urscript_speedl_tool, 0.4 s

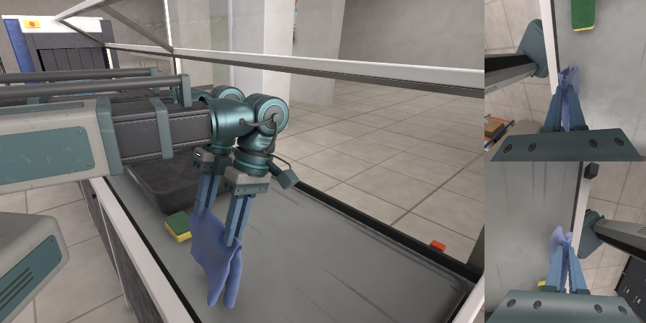R -22 349 407, -24 95 -19, -74 -30 -60, 10. L -89 350 497, -24 95 -18, 74 30 60, 10. Camera 529, 0 42 91, 100 1 0

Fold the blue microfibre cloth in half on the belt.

speedl(in_tool([-0.001, -0.017, 0.055, 0.00, 0.00, 0.00]), a=5) # right
rq_move(232) # right
speedl(in_tool([-0.002, 0.018, 0.055, 0.00, 0.00, 0.00]), a=5) # left
rq_move(233) # left
